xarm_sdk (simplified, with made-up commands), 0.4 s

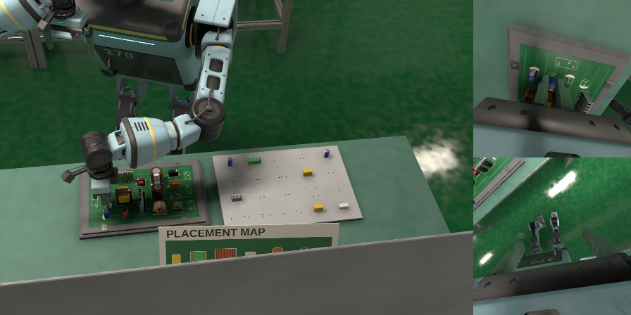R 270 -129 1149, 0 0 -100, 0 -100 0, 110. L 585 54 905, 0 0 -100, -94 -34 0, 14. Base. Camera 1500 528 2267, -64 -8 -76, -19 98 6
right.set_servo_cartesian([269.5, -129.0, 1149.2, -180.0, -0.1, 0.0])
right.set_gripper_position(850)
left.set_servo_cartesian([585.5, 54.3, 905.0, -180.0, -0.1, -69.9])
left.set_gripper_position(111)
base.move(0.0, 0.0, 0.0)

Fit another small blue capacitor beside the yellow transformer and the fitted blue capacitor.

right.set_servo_cartesian([269.5, -129.1, 1149.2, -180.0, -0.1, 0.0])
left.set_servo_cartesian([585.5, 54.6, 897.1, -180.0, -0.2, -69.9])
left.set_gripper_position(0)
base.move(-0.1, 0.2, 0.0)
